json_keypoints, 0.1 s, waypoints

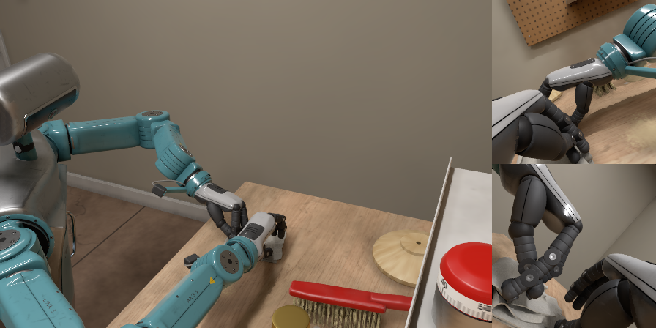R 596 -203 28, 49 39 -78, 61 49 63, 25, tips 15 27 124, 21 67 125, 4 67 126. L 520 -179 25, 2 -48 -87, -78 54 -32, 0, tips 14 -63 116, 21 -43 122, 5 -41 120. Camera 330 -939 642, 25 84 -48, 95 -31 -5
{"right": {"points": [537.5, -250.4, 121.1, 582.6, -214.0, 13.7, 609.7, -192.1, 41.8], "thumb": [15.2, 27.0, 124.4], "index": [21.0, 66.6, 124.9], "middle": [4.4, 67.0, 125.6]}, "left": {"points": [517.6, -120.8, 130.1, 512.3, -173.5, 22.0, 527.9, -184.2, 28.3], "thumb": [13.6, -62.8, 116.2], "index": [21.2, -43.1, 122.2], "middle": [4.6, -41.2, 120.3]}}

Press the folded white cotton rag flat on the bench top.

{"right": {"points": [538.3, -250.8, 119.5, 582.6, -215.4, 11.0, 611.9, -192.0, 41.4], "thumb": [14.9, 23.5, 125.2], "index": [21.4, 66.2, 125.4], "middle": [4.5, 67.2, 125.7]}, "left": {"points": [520.2, -121.1, 122.0, 513.8, -173.9, 13.9, 530.2, -185.1, 20.4], "thumb": [18.6, -79.8, 107.2], "index": [17.2, -24.1, 112.2], "middle": [5.6, -35.2, 118.3]}}
